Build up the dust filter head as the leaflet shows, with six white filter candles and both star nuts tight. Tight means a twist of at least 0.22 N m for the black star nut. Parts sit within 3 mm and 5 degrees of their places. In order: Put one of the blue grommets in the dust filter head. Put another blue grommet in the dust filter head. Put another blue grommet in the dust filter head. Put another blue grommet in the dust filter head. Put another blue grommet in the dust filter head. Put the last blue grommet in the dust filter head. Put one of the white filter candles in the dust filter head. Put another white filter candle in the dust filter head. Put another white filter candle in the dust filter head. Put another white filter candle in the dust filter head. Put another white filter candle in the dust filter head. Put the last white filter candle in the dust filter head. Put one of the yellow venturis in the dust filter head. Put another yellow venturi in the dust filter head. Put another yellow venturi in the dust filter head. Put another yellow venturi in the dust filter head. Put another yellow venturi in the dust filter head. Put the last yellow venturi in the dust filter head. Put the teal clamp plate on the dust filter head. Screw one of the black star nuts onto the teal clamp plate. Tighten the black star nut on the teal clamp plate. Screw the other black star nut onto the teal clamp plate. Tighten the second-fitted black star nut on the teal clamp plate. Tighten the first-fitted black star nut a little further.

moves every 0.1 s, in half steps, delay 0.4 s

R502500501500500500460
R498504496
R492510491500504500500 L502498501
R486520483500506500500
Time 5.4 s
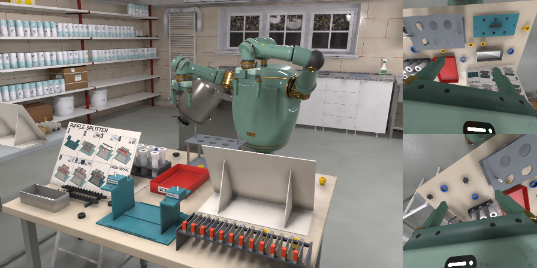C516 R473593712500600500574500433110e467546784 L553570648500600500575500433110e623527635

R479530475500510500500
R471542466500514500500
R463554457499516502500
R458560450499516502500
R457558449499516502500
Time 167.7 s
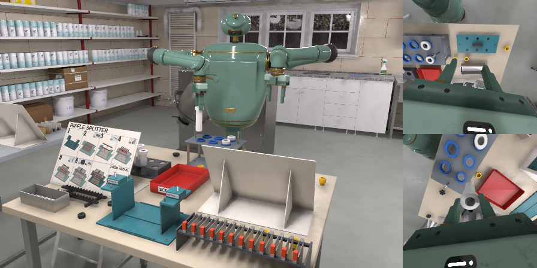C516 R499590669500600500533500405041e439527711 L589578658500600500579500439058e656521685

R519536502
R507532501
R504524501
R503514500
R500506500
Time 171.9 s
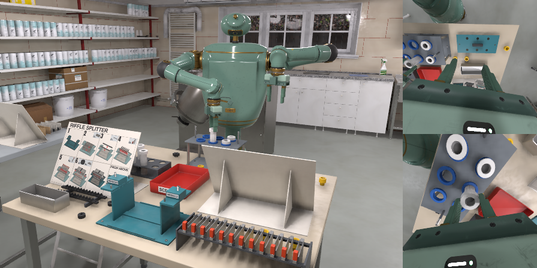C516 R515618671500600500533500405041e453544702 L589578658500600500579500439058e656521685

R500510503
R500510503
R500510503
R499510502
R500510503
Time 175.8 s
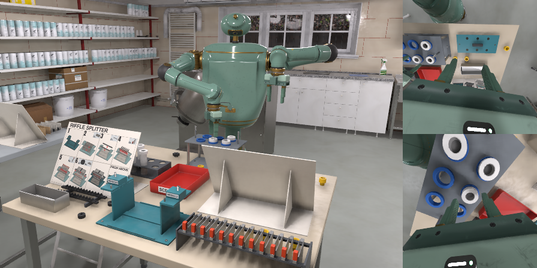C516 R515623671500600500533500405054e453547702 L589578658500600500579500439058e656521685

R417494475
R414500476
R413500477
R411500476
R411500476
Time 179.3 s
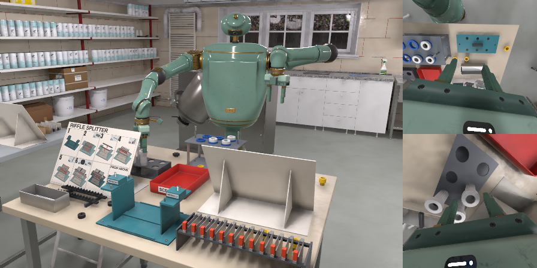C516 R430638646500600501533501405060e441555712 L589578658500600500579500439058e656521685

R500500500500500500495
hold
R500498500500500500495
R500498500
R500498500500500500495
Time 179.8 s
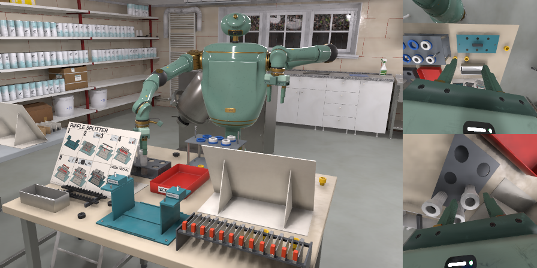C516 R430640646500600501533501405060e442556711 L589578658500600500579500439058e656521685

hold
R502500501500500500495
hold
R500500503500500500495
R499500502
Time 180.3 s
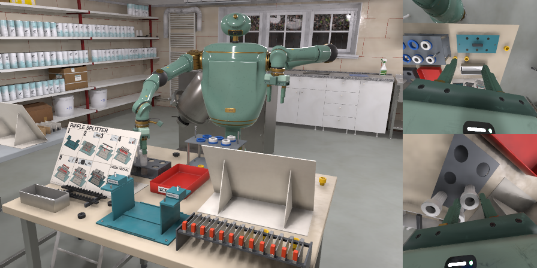C516 R430640646500600501533501405045e443557711 L589578658500600500579500439058e656521685

R500500500500500500495
hold
hold
R500500500500500500504
hold
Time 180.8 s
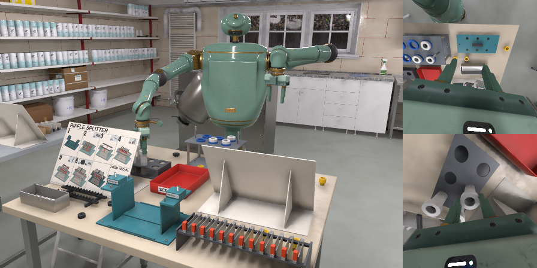C516 R430640646500600501533501405041e443556711 L589578658500600500579500439058e656521685

hold
hold
hold
R499500502
hold
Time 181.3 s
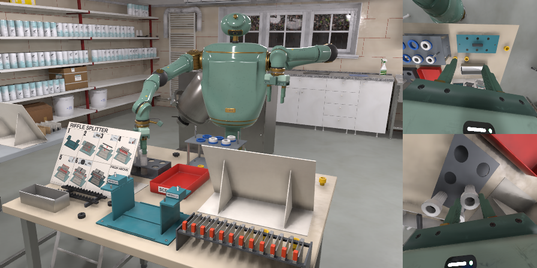C516 R430640646500600501533501405041e443557711 L589578658500600500579500439058e656521685

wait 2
R499496502
R499488502
R499478502
R499470502
R499460502
R500452500
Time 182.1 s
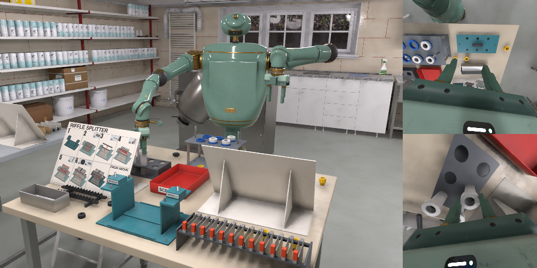C516 R430639646500600501533501405041e443556711 L589578658500600500579500439058e656521685

R502444501
R502436504
R502428504
R502420501
R500418500
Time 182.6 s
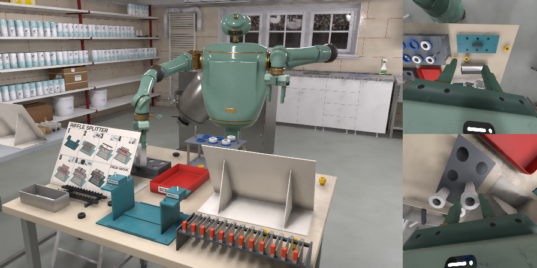C516 R429630646500600501533501405041e438550713 L589578658500600500579500439058e656521685

R502418501
R512418507
R525422513
R542434522
R556448526
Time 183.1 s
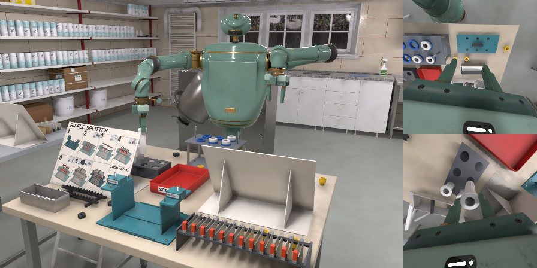C516 R430610646500600500533501405041e433538716 L589578658500600500579500439058e656521685

R565464528
R574476530
R575486531
R577494532
R580500532
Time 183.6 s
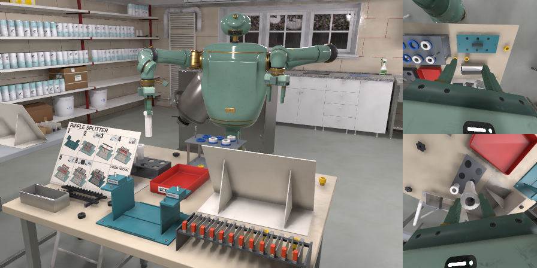C516 R438591650499600500532501405041e429526721 L589578658500600500579500439058e656521685

R577502532
R578502534498500499500
R577500535
R573500537
R573500537
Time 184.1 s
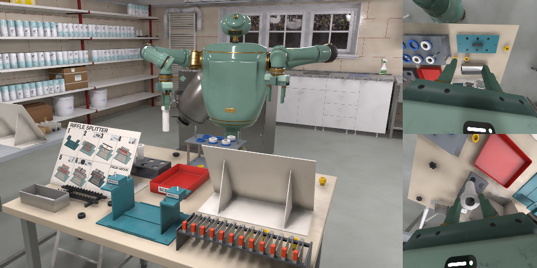C516 R459587659499600501532501405041e428523723 L589578658500600500579500439058e656521685

R573500534
R573500534
R574500533
R576500534
R576500537e531510469
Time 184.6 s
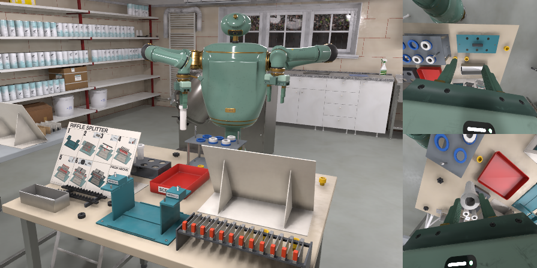C516 R480588668499600500532500405041e430523721 L589578658500600500579500439058e656521685

R576500537
R574500533
R573502531
R568510528
R562518525
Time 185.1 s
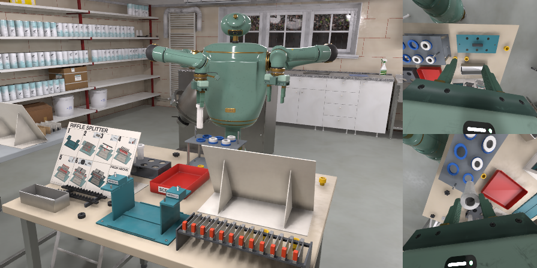C516 R500588678499600500532500405041e438524713 L589578658500600500579500439058e656521685

R546530520
R528540513
R512540507
R505536504
R502526501
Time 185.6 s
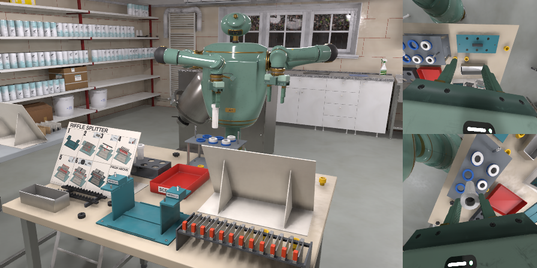C516 R520590686499600500532500405041e450527704 L589578658500600500579500439058e656521685

R499516502
R499506502
hold
hold
hold
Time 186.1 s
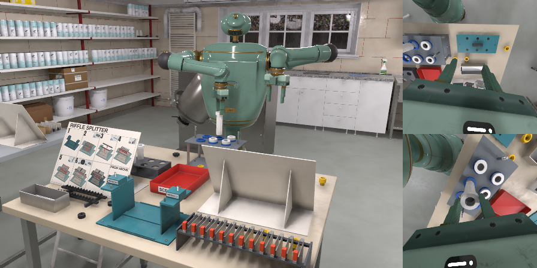C516 R524600688500600500532500405041e454533701 L589578658500600500579500439058e656521685

hold
R502500501
R500504503
R500508503
R500510503
R502510501
R502510501
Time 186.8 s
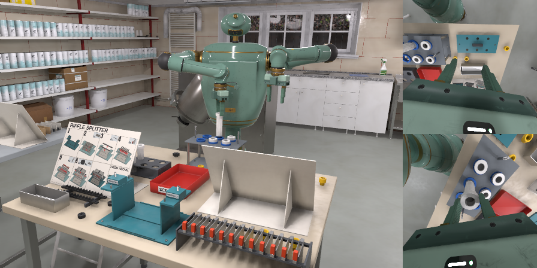C516 R524601688500600500532500405041e454534701 L589578658500600500579500439058e656521685

R500510503
R500510503
R500510500
R500510500
R500510500
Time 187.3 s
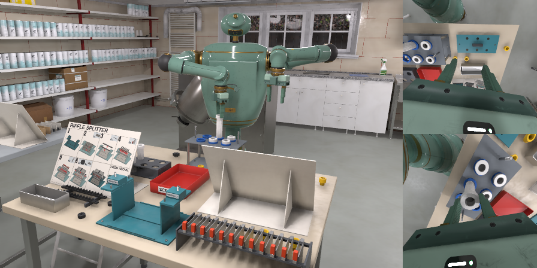C516 R524604688500600500532500405041e454535701 L589578658500600500579500439058e656521685

R500510500
R500510503
R500510503
R500510500
R500510500
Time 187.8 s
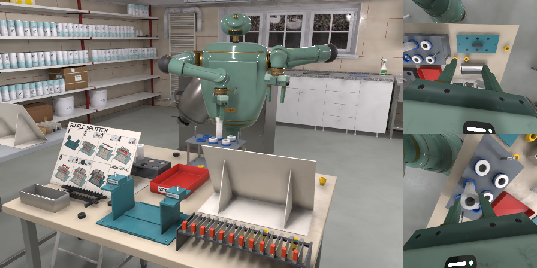C516 R524607688500600500532500405041e454537701 L589578658500600500579500439058e656521685

R499510502
R499510502
R500510500
R502510501
R502510501
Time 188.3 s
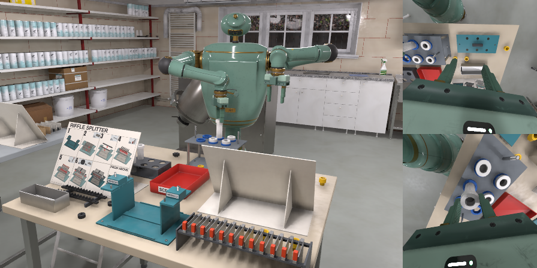C516 R524611688500600500532500405041e455539701 L589578658500600500579500439058e656521685

R500510500
R499510502
R499510502
R500510500
R500510500
